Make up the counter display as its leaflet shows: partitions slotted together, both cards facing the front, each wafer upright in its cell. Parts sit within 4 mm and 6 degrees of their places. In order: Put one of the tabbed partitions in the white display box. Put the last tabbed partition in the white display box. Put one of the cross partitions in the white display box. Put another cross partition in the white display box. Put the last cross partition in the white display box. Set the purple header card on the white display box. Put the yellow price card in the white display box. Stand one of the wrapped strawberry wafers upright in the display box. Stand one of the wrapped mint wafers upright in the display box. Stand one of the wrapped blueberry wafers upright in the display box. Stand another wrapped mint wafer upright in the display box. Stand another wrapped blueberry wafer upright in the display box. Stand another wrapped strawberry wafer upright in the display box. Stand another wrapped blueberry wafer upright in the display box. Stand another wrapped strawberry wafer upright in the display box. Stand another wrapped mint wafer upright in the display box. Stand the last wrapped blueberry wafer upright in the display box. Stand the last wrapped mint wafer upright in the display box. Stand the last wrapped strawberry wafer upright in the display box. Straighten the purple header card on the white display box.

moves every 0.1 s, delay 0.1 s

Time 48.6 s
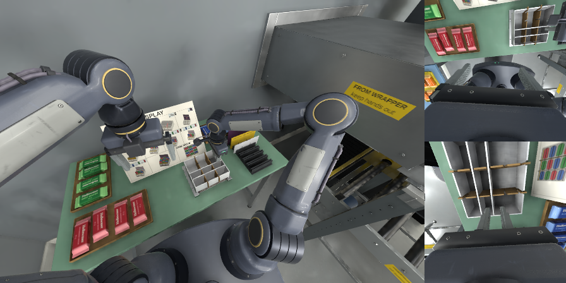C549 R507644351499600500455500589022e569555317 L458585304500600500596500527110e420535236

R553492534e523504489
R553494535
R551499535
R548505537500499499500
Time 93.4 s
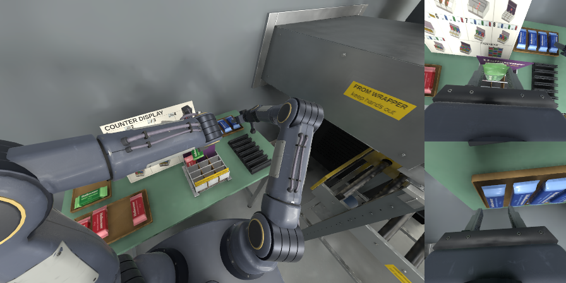C549 R540653431468571563411500454057e562566330 L484609345473579555589498546049e443535262

L516495506505501509500
L508497503503501505500
L503498500
L500499499501500501500
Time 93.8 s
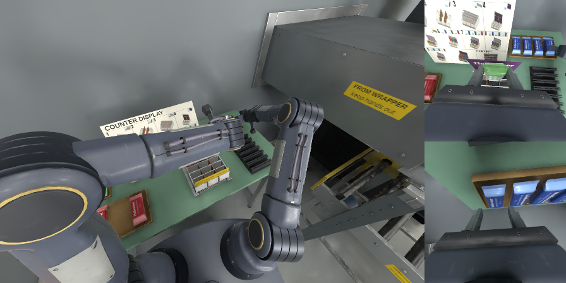C549 R539653431468571563411500454057e562566330 L491608348465571561589506545049e454537266

hold
L499500498500500500500
hold
hold
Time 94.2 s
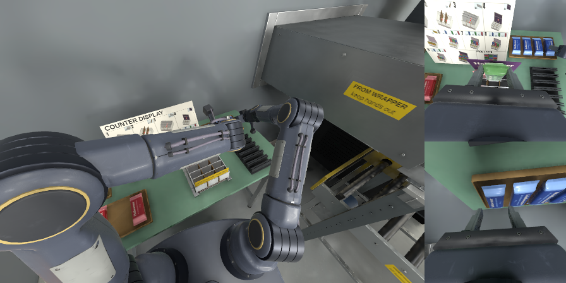C549 R539653431468571563411500454057e562566330 L491608348464571561589506545049e455537266

hold
hold
hold
L498499498
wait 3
L496507504
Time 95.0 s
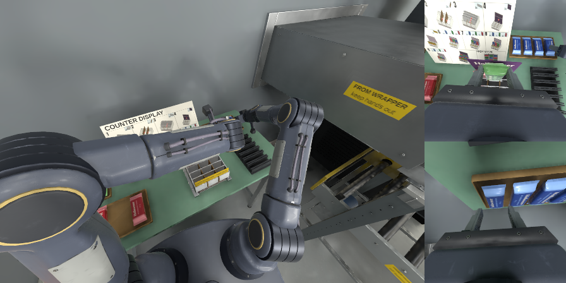C549 R539653431468571563411500454057e562566330 L490608348465571561589506545049e455537266

L493516509
L493523510500499500500
L494525508
L496526505500500500500
